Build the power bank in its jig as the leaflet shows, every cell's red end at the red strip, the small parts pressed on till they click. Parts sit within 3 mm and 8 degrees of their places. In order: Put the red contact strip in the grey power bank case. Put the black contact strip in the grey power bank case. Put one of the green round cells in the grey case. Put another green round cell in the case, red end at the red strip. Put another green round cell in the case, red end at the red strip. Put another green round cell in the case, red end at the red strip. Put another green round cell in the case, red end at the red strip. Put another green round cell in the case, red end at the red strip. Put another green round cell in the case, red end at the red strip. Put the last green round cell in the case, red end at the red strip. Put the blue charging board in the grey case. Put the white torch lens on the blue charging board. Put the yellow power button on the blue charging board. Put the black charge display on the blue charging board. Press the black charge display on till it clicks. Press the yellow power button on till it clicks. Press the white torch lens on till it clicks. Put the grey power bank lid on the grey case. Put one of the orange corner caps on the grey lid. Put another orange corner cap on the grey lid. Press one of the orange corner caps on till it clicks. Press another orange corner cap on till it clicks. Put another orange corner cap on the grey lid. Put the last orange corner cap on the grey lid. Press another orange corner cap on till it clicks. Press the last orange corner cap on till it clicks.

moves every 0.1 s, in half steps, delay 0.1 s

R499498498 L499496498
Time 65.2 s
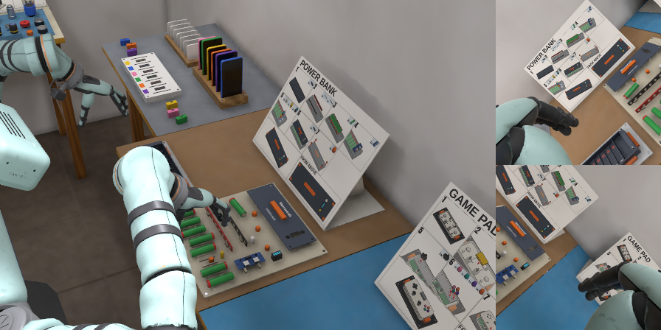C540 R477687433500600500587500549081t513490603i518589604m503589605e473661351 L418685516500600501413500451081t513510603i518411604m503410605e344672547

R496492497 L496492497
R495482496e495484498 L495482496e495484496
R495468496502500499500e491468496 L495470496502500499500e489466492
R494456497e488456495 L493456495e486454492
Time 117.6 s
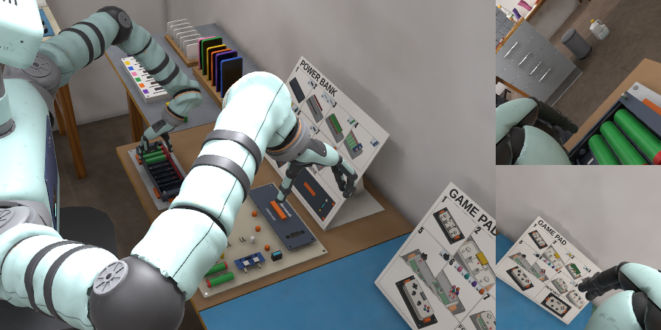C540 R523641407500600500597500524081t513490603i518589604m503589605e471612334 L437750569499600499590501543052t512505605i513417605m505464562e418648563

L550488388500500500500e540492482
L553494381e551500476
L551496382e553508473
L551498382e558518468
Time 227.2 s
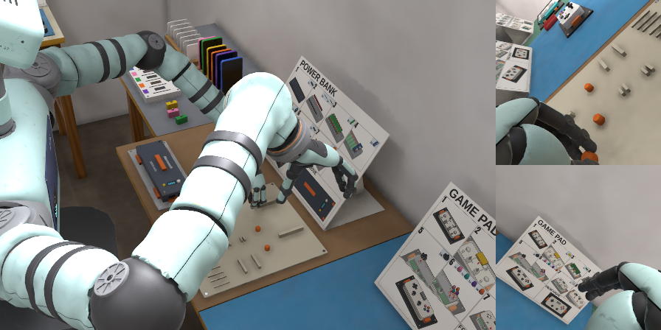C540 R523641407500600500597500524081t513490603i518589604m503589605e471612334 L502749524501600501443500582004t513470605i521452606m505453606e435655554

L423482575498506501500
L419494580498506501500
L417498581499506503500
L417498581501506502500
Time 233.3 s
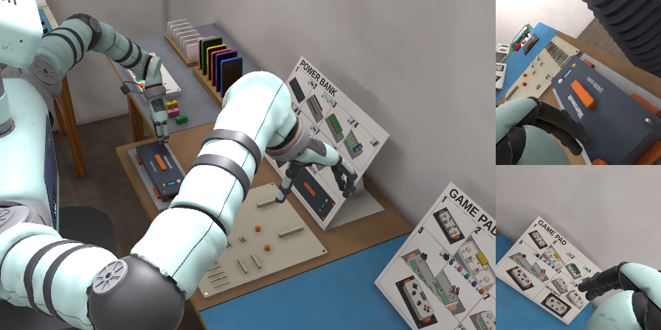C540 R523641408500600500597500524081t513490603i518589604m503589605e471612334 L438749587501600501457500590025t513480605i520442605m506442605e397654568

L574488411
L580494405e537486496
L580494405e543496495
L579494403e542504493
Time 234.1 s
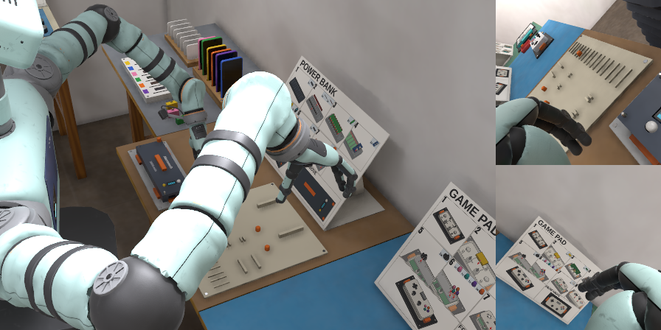C540 R523641407500600500597500524081t513490603i518589604m503589605e471612334 L472747547501600501457500590025t513480605i520442605m506442605e416652564

L578496406
L576496407
L576496407
L578496406
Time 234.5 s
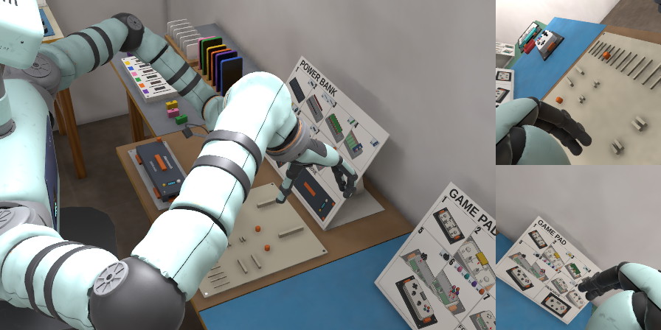C540 R523641407500600500597500524081t513490603i518589604m503589605e471612334 L490747527500600500457500590025t513480605i520442605m506442605e432654556

L572502412
L564514421
L546526442
L521534472
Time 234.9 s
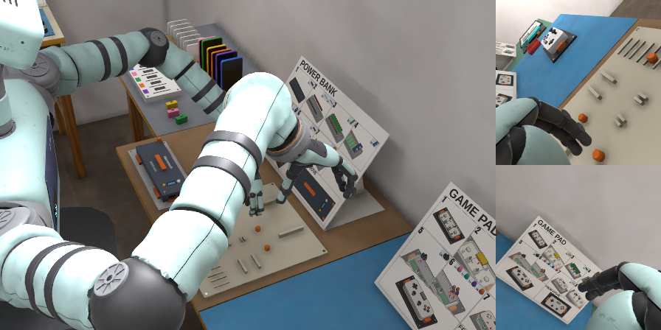C540 R523641407500600500597500524081t513490603i518589604m503589605e471612334 L506750508500600500457500590025t513480605i520442605m506442605e445660544

L503528494
L498512501
hold
hold
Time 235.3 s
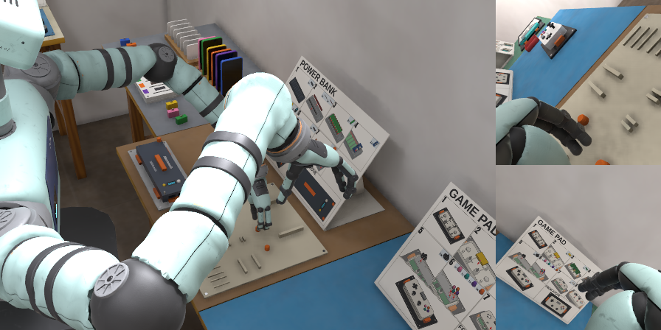C540 R523641407500600500597500524081t513490603i518589604m503589605e471612334 L507755506501600500457500590025t513480605i520442605m506442605e446663542

hold
hold
hold
L497498504
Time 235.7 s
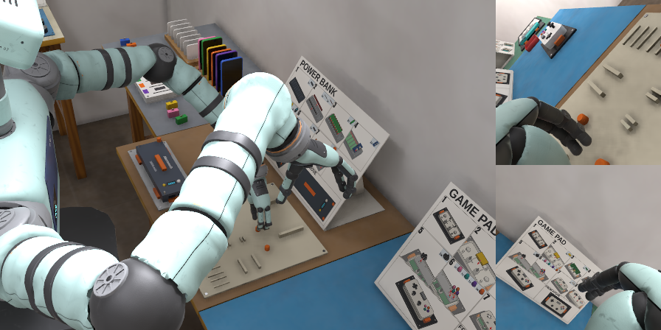C540 R523641407500600500597500524081t513490603i518589604m503589605e471612334 L507755506501600500457500590025t513480605i520442605m506442605e446663542

hold
hold
hold
L497510499
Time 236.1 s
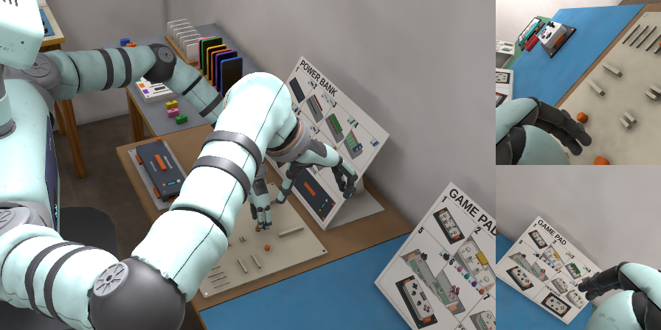C540 R523641407500600500597500524081t513490603i518589604m503589605e471612334 L507755507501600500457500590025t513480605i520442605m506442605e446664542

L499520498
L499520498
L497516499
hold
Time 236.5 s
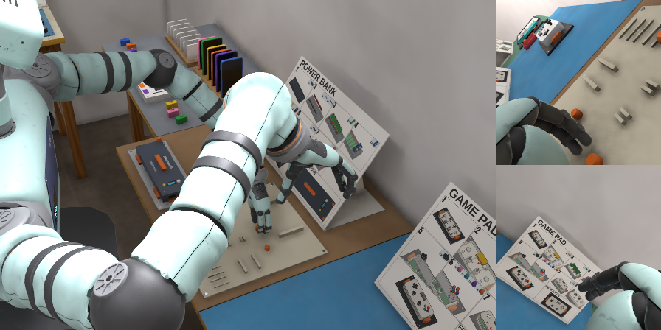C540 R523641407500600500597500524081t513490603i518589604m503589605e471612334 L507759507501600500457500590025t513480605i520442605m506442605e446668541

L497500499
hold
hold
Lt500496500i500503500m500503500
Lt500494500i500505500m500505500
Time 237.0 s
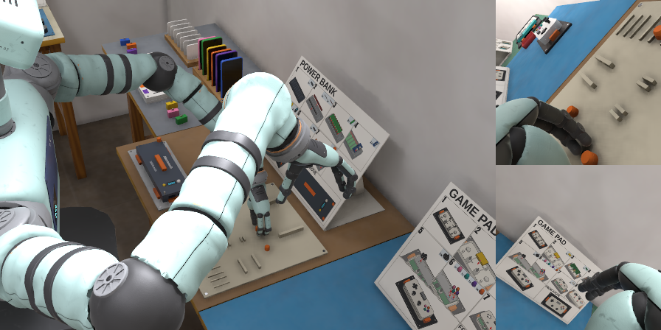C540 R523641407500600500597500524081t513490603i518589604m503589605e471612334 L507760507501600500457500590024t513479605i520443605m506442605e446668540

Lt500494500i500505500m500505500
Lt500494500i500506500m500505500
Lt500494500i500506500m500505500
Lt500494500i500506500m500505500
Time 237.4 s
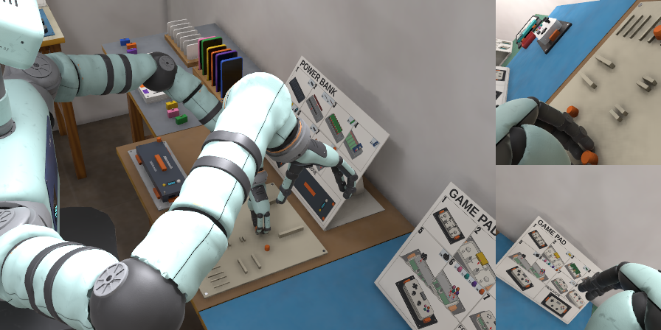C540 R523641407500600500597500524081t513490603i518589604m503589605e471612334 L507760507501600500457500590010t513472605i520450606m506449605e446668540

Lt500494500i500506500m500505500
Lt500499499i500501499m500505500
L497498499t501493498i499503499m500502499
Lt501489496i498505498m499503498
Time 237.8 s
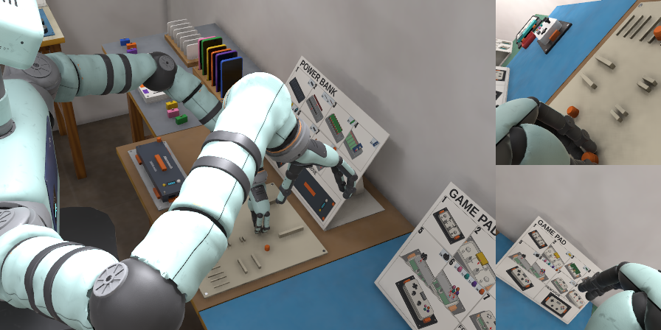C540 R523641407500600500597500524081t513490603i518589604m503589605e471612334 L507760507501600501457500590007t512472605i521452606m506452606e446668540

Lt501486496
Lt501488496i499506498m499504498
Lm500504498
hold
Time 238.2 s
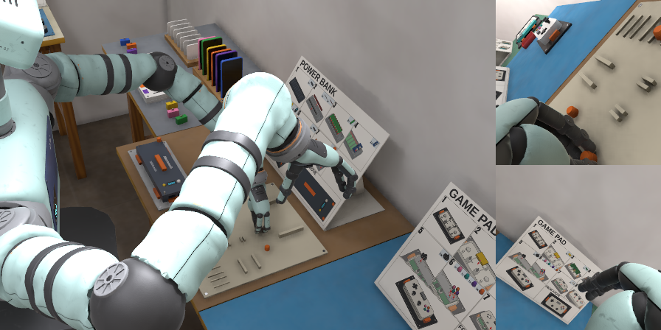C540 R523641407500600500597500524081t513490603i518589604m503589605e471612334 L507760507501600500457500590005t512469605i521452606m505451605e446668541

hold
L497470499
L494444501
L477432520
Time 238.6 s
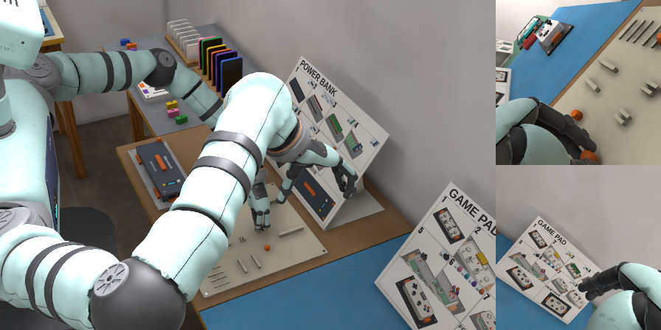C540 R523641407500600500597500524081t513490603i518589604m503589605e471612334 L507754507501600501457500590005t512469605i521452606m505451605e446663543

L457436538
L437458556498500501500
L423482568t502490497i498507497
L417496574
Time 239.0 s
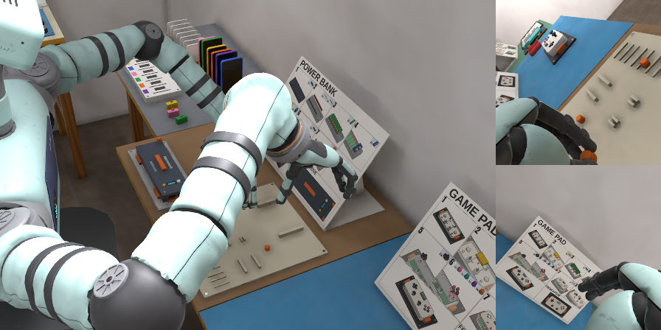C540 R523641407500600500597500524081t513490603i518589604m503589605e471612334 L495745518501600500456500590004t512469605i521452606m505451605e434653554

L417500574
L417500574
L416498572
L417498569
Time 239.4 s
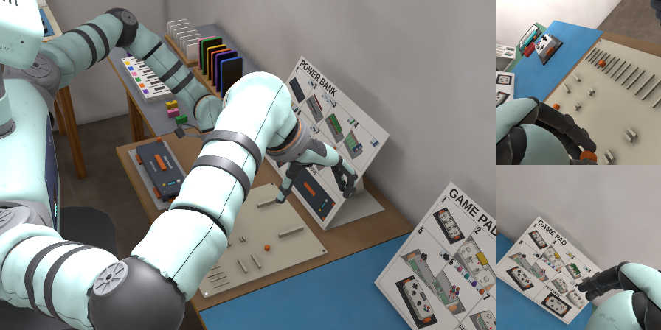C540 R523641407500600500597500524081t513490603i518589604m503589605e471613334 L477746534501600500457501590005t512469605i521452605m505452605e418650563

L418498571
L418498571
L418496571
L418496571
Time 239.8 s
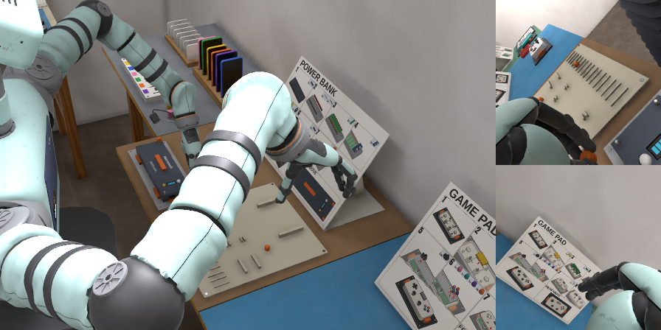C540 R523641407500600500597500524081t513490603i518589604m503589605e471613334 L459746550501600500457501590005t512469605i521452605m505452605e403648567

L422496569
L422496569
L420496570
L418498571
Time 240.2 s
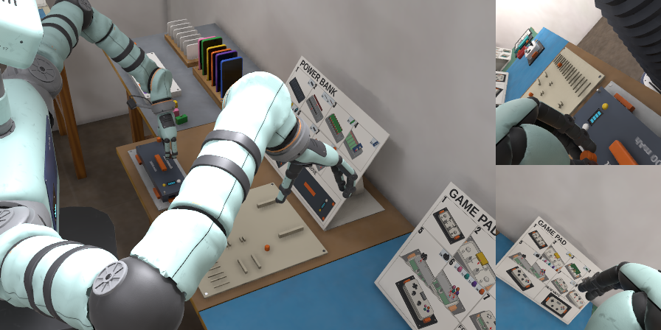C540 R523641407500600500597500524081t513490603i518589604m503589605e471613334 L441745565501600500457501590005t512469605i521452605m505452605e392646568

L420498570
L422502566
L428506561
L448514543
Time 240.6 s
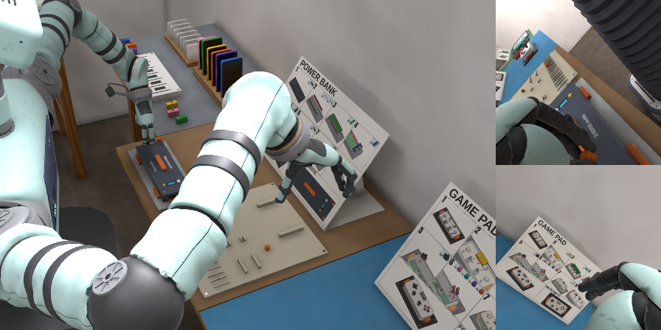C540 R523641407500600500597500524081t513490603i518589604m503589605e471613334 L425746580501600500457501590005t512469605i521452605m505452605e387647568

L470520524
L487514510
hold
hold
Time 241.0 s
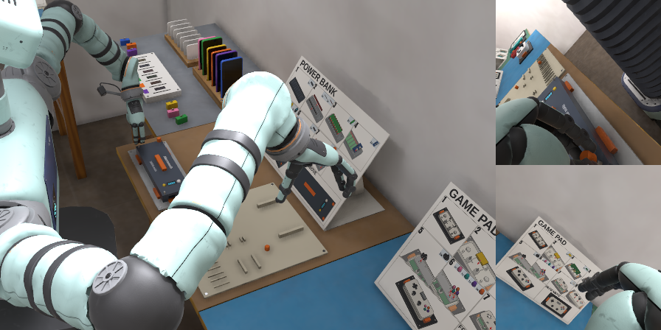C540 R523641407500600500597500524081t513490603i518589604m503589605e471613334 L421750584501600500457501590005t512469605i521452605m505452605e388650568

hold
hold
hold
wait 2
L500496496
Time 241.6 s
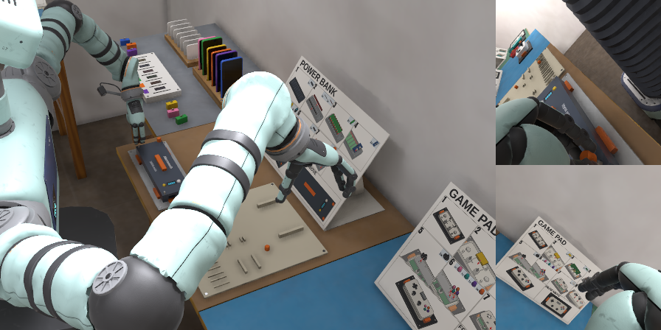C540 R523641407500600500597500524081t513490603i518589604m503589605e471613334 L421750584501600500457500590005t512469605i521452605m505452605e388650568

hold
hold
hold
L499504498
L499510498
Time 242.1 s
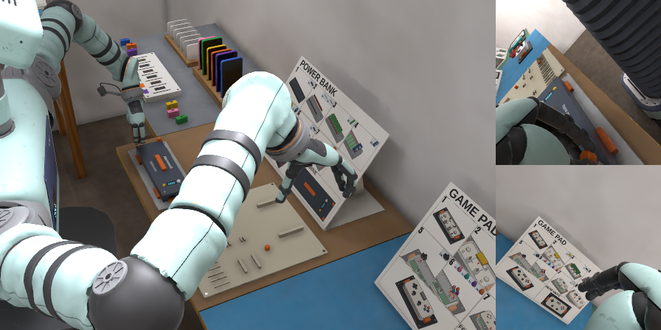C540 R523641407500600500597500524081t513490603i518589604m503589605e471613334 L421750584501600500457500590005t512469605i521452605m505452605e388650568

L499506498
hold
L498496497
hold
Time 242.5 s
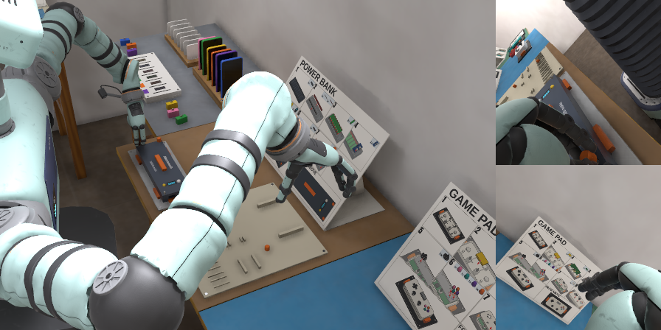C540 R523641407500600500597500524081t513490603i518589604m503589605e471613334 L421752584501600500457500590005t512469605i521452605m505452605e388651568

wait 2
L499498498
L499500498
L499500498e506500499
L499500498e511498499
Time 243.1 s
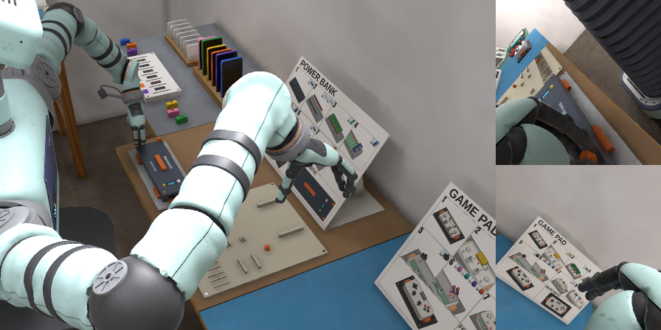C540 R523641407500600500597500524081t513490603i518589604m503589605e471613334 L421752583501600500457500590005t512469605i521452605m505452605e389652568

L499502498e507506501
L499504498
hold
L499498498
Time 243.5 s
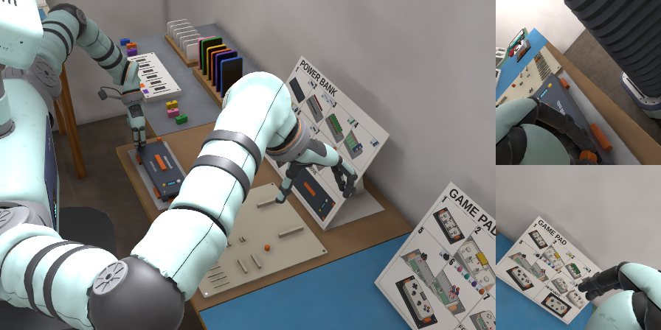C540 R523641407500600500597500524081t513490603i518589604m503589605e471613334 L421753584501600500457501590005t512469605i521452605m505452605e390652568

hold
hold
Lt502492497i498505498m500503498
Lt501497499i499502499m500501499
Lt500501500i500499500m500499500
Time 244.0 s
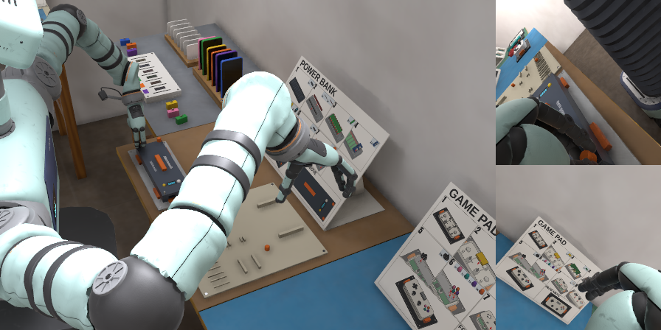C540 R523641407500600500597500524081t513490603i518589604m503589605e471613334 L421753584501600500457500590005t512469605i520452605m505452605e390653568

Lt500501500m500498500
Lt500502500i500498500m500498500
Lt500502500i500498500m500497500
Lt500506500i500494500m500494501
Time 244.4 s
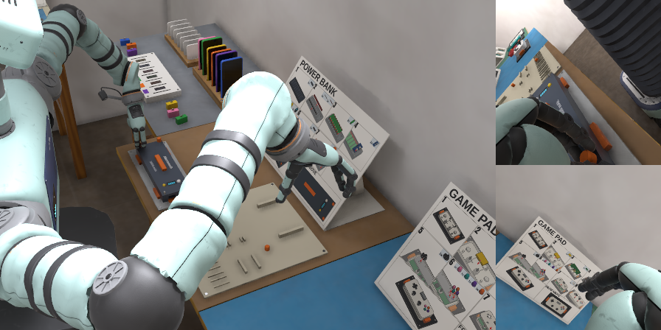C540 R523641407500600500597500524081t513490603i518589604m503589605e471613334 L421753584501600500457500590010t512472605i520449606m505449605e390653568

Lt500508500i500492500m500492501
Lm500494500
hold
hold
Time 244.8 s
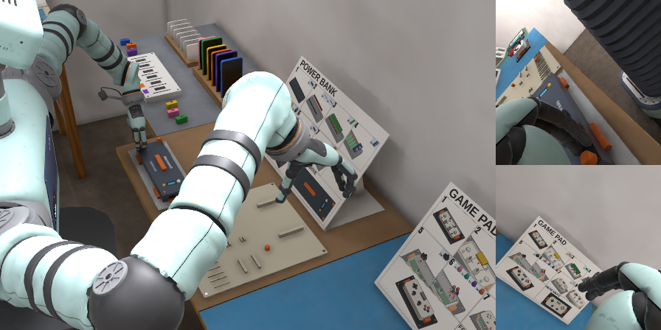C540 R523641407500600500597500524081t513490603i518589604m503589605e471613334 L421753584501600500457500590025t512479605i520442606m505442605e390653568

L498496497t501500500
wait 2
L499494498
hold
L499494498
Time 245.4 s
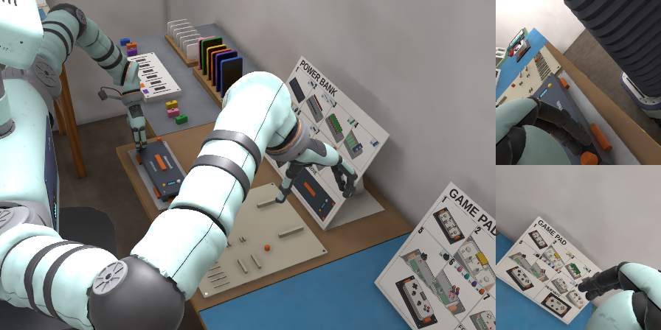C540 R523641407500600500597500524081t513490603i518589604m503589605e471613334 L421753583501600500457500590025t513479605i520442606m505441605e389652568

L501482493
L501470490
L501476493
hold
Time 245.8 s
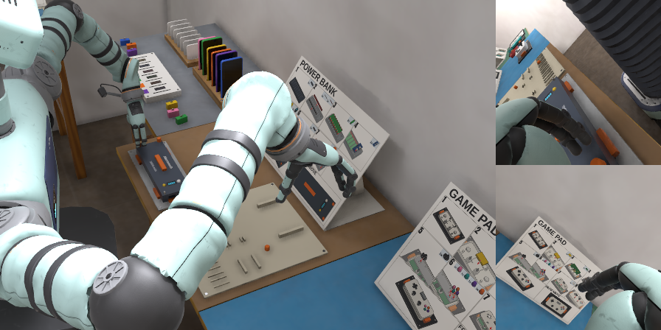C540 R523641407500600500597500524081t513490603i518589604m503589605e471613334 L421749582501600500457500590025t513479605i520442606m505441605e388648568

hold
hold
L526496510t500494500i500506500m500505500
L555496524
L564496528t500494500i499506500m500505500
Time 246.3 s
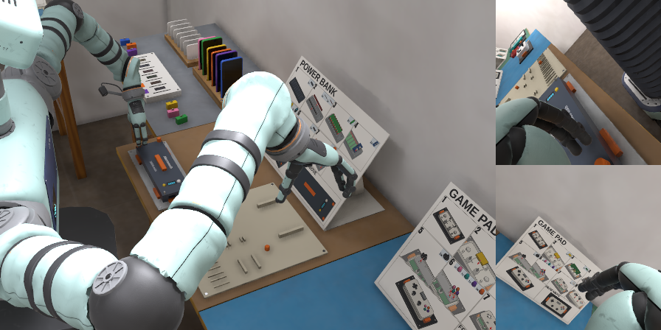C540 R523641407500600500597500524081t513490603i518589604m503589605e471613334 L425749584501600500457501590020t513477605i521444606m505444605e392652568

L559496527t500494500i499506500m500505500
L537502516t500495500i500506500m500505500
L511508503t500494500i500506500m500505500
L498510497t500494500i500507500m500505500
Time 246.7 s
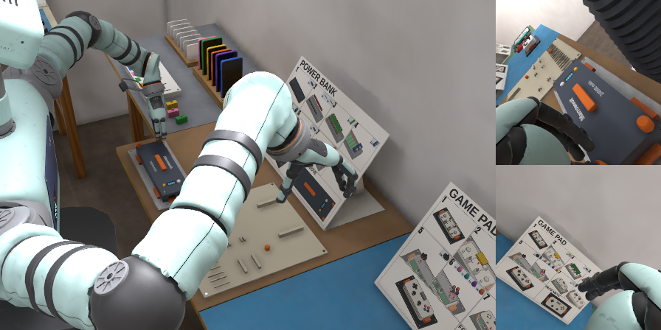C540 R523641408500600500597500524081t513490603i518589604m503589605e471613334 L436750589500600499457501590007t513470605i520451606m505450605e398658568

L495512496t500494500i500506500m500505500
L498512497m500505500
L501514497t501496499i500503499m500501500
Lt502492498i499504499m500502499
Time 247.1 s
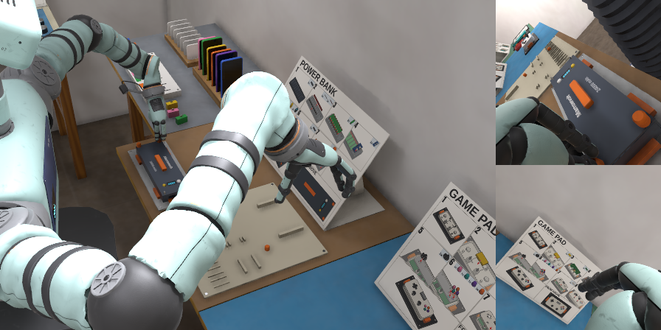C540 R522641407500600500597500524081t513490603i518589604m503589605e471613334 L435751589501600500456500590000t511466605i520458606m505455606e399659567

L500512496t502489496i499505498m500504498
L500498496t502488496i498505498
L496484493m500505497
L472484483t502491497i499502499m500502498
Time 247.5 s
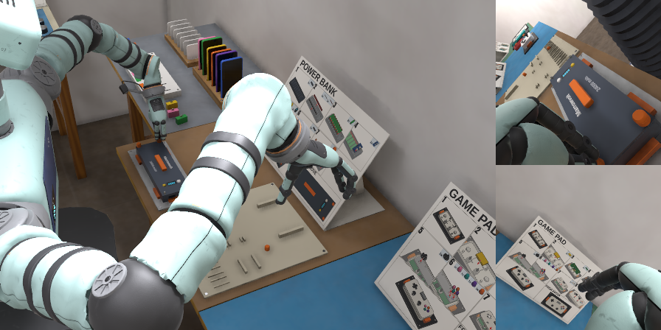C540 R523641407500600500597500524081t513490603i518589604m503589605e471613334 L435751589501600500457500590000t512465605i520460605m505456605e398657568

L447488470i500502499
L435490465t502491497i499503499m499503499
L439492468t502491497i499504499
L462500480
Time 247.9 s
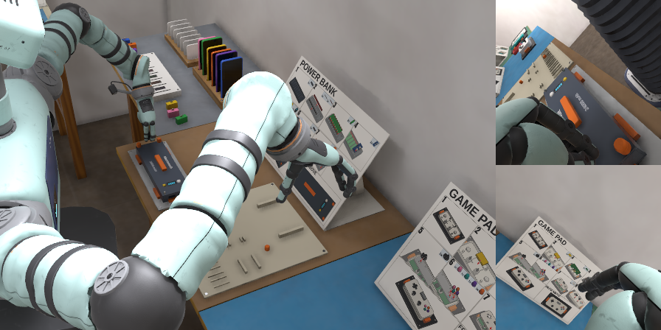C540 R523641407500600500597500524081t513490603i518589604m503589605e471613334 L425749584501600501457500590000t512462604i520458605m505455605e388649568

L486508492t502492497
L499514498t501494498i499503499m500503499
L500514500
L499514498t501494498
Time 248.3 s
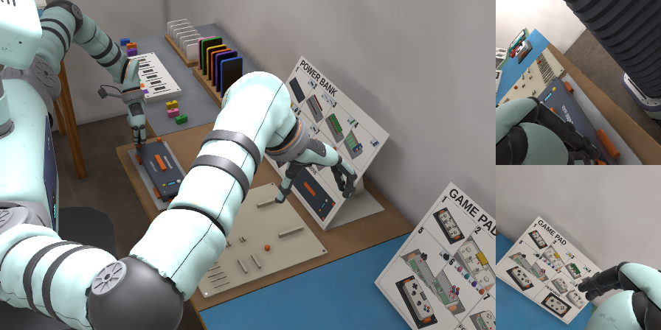C540 R523641407500600500597500524081t513490603i518589604m503589605e471613334 L422751582501600500456500590000t512461604i520459605m505455605e388650568

L499516498t501495498
hold
L500514500
L498500501t501494498
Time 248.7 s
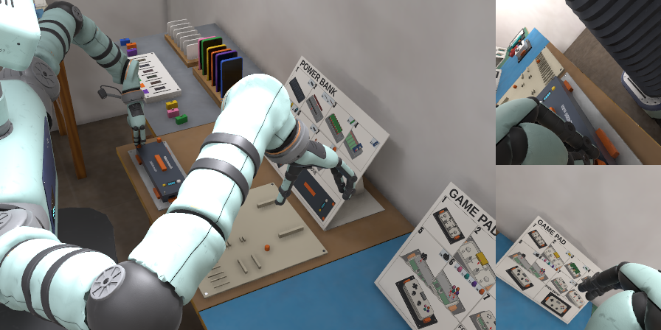C540 R523641406500600501597500524081t513490603i518589604m503589605e471613334 L421751582501600501456500590000t512461604i521459605m505455605e388651568

L497488499m500504498
L497484499
L496486497m500503498
hold
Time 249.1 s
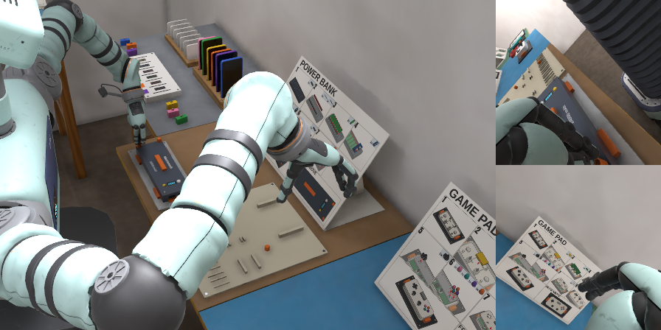C540 R523641408500600500597500524081t513490603i518589604m503589605e471613334 L421749583501600500457500590000t512462604i520459605m505456605e387649568

hold
Lt502493498
hold
hold
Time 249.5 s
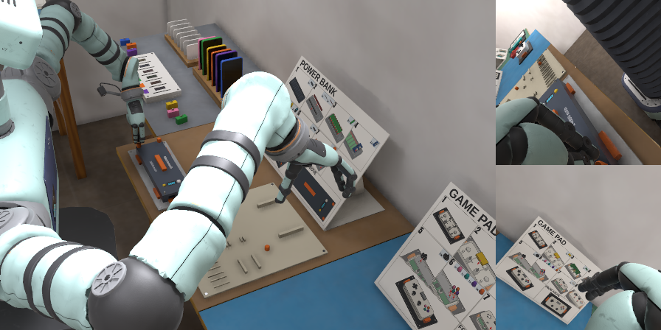C540 R523641407500600500597500524081t513490603i518589604m503589605e471613334 L421749582501600500457500590000t512462604i520459605m505456605e387649568

Lt501494498
hold
hold
hold
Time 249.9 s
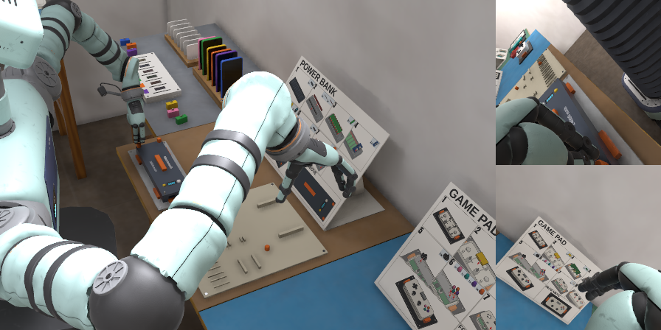C540 R523641407500600500597500524081t513490603i518589604m503589605e471613334 L421749582501600500457500590000t512462604i520459605m505455605e387649568

hold
hold
L514490472t501495498i499502499m500502499
L530484442t501502499i501494501m500497500
Re501498502 L545486416t501512500i501489501m500490500e506474499
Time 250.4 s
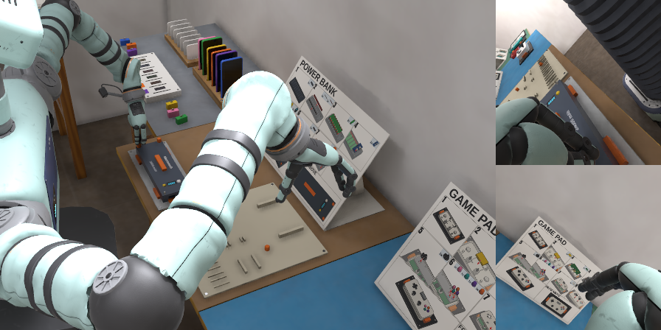C540 R523641408500600500597500524081t513490603i518589604m503589605e471613334 L425748577501600500457500590000t512463604i520459605m506455605e386646568

L555492398t501514500i501485501m500489500
L559496389t501515501i500487500m500490501
L560496386t500509500i499490499
L561494388i499495499m500497500
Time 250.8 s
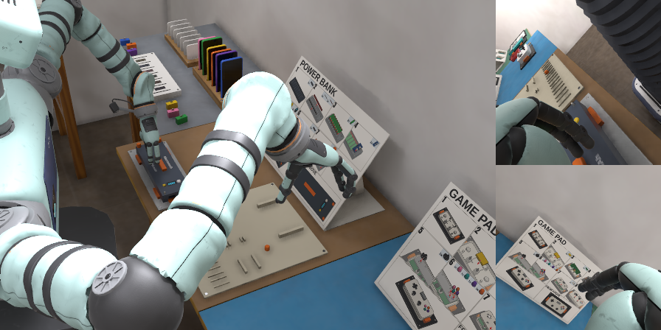C540 R523641407500600500597500524081t513490603i518589604m503589605e471612334 L438747553500600501457500590022t513478605i521444606m506443605e390643568

L561494388
L561496388
L561496388
L559496389
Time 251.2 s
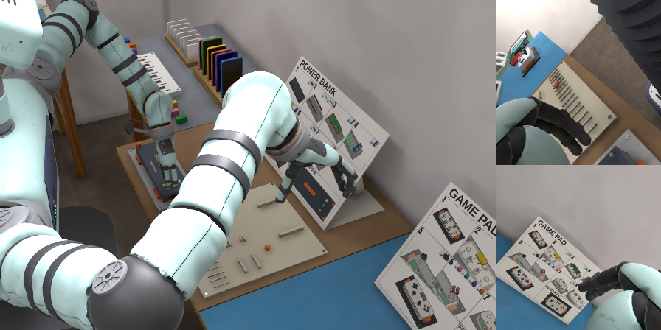C540 R523641407500600500597500524081t513490603i518589604m503589605e471612334 L452747529501600500457500590025t513479604i520442605m506442605e403646567

L559496387
L559496387
L559496387
L559496387
